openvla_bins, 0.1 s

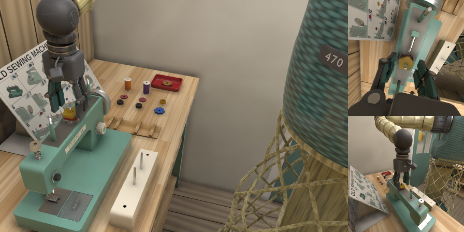R -270 -29 790, -9 81 58, 97 20 -13, 55. Base. Camera 694, 9 -81 -58

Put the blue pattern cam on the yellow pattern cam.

129 119 122 128 128 128 125 128 128 128
